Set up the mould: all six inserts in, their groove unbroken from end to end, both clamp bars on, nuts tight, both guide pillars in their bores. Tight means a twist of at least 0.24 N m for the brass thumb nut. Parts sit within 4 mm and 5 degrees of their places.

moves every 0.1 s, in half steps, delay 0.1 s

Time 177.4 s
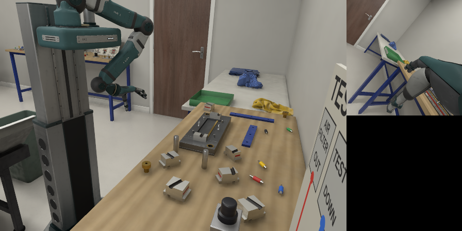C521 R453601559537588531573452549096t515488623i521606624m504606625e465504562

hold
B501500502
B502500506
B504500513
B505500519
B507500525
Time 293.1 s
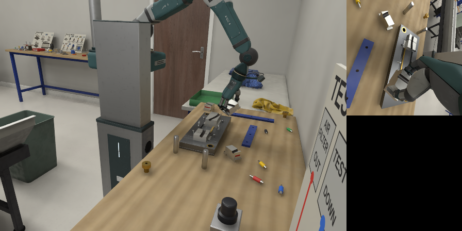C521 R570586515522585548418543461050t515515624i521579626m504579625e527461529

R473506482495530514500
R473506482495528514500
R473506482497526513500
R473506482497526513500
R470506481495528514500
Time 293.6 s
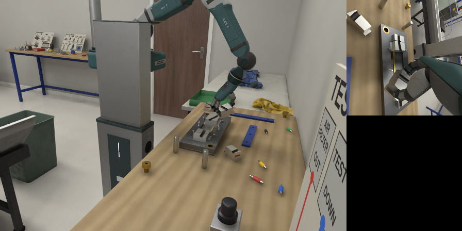C521 R562588509523589539406531484050t515515624i521579626m504579625e526463525

R471506483495528514500
R473506484496526516500
R475506484496524516500
R476506486495524514500
R474506486495524514500
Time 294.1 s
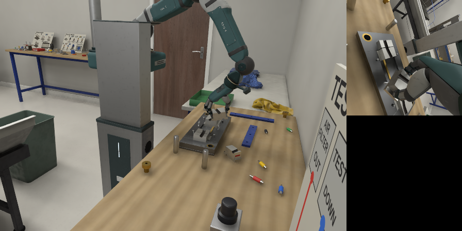C521 R554591503519594529402517508050t515515624i521579626m504579625e526466520

R474506486495522514500
R476506486495522514500
R477506485495522514500
R477506485495522514500
R480506487495520514500
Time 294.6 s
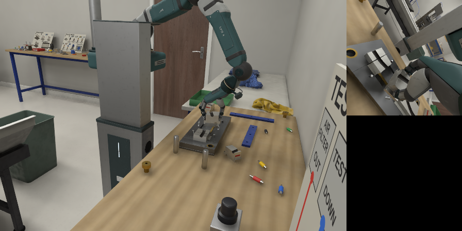C521 R547593499512597522404506528050t515515624i521579626m504579625e525469516

R483504490497516511500
R488502493498512507500
R493500496497506505500
hold
R498498501
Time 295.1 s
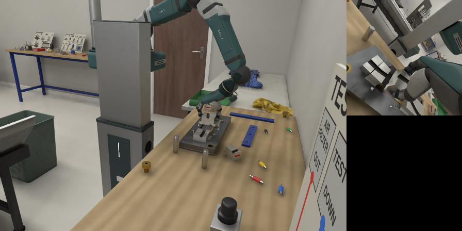C521 R543594496507598518408499539050t515515624i521579626m504579625e524472512

R498498501500500500500
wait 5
R501500502
hold
R499498502
hold
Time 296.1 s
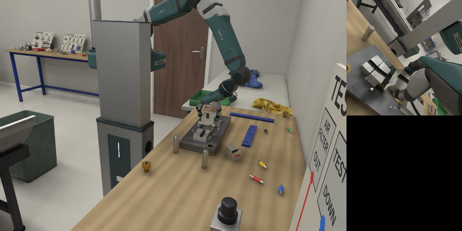C521 R543594497507598518408499539050t515515624i521579626m504579625e524472513

Rt502536490i500475494
hold
R498502499
R493506498
R493508498501500498500
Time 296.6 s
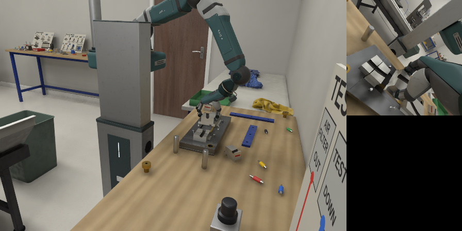C521 R543595497507598518408499539050t515514624i522579625m504579625e524472512

R493508498
R494508500
R494508500
R496508499
R496508501502498499500
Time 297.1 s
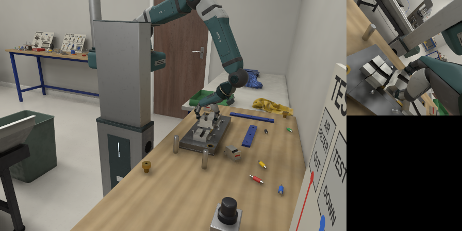C521 R541597496508598519408500540050t515514624i522579625m504579625e524473511

R498510501
R498510501
R500508500
R500508500
R500510500
